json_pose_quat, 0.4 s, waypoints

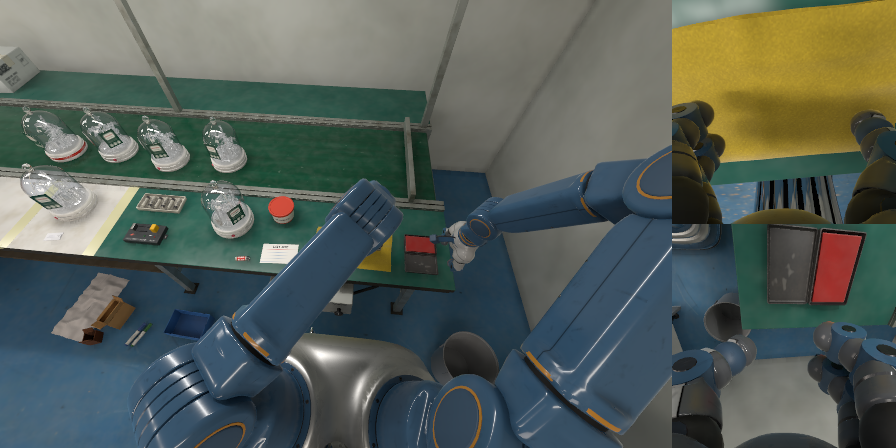R 446 -283 172, 18 0 -98, 98 0 18, 40, tips 0 -32 116, 15 30 118, -15 31 118. L 518 -30 50, 1 1 -100, -9 -100 -1, 99, tips 0 62 116, 15 -61 118, -15 -60 118. Camera 51 7 848, 56 6 -83, 10 -99 0
{"right": {"position": [0.446, -0.283, 0.172], "rotation": [0.063, 0.704, 0.705, 0.062], "gripper": 0.040, "thumb": [0.000, -0.032, 0.116], "index": [0.015, 0.030, 0.118], "middle": [-0.015, 0.031, 0.118]}, "left": {"position": [0.518, -0.030, 0.050], "rotation": [0.003, -0.999, 0.046, -0.004], "gripper": 0.099, "thumb": [0.000, 0.062, 0.116], "index": [0.015, -0.061, 0.118], "middle": [-0.015, -0.060, 0.118]}}

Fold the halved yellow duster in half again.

{"right": {"position": [0.439, -0.291, 0.174], "rotation": [0.063, 0.704, 0.705, 0.061], "index": [0.015, 0.030, 0.117]}, "left": {"position": [0.518, -0.034, 0.046], "rotation": [0.000, -1.000, 0.010, 0.000], "gripper": 0.100, "index": [0.015, -0.061, 0.117], "middle": [-0.015, -0.061, 0.118]}}
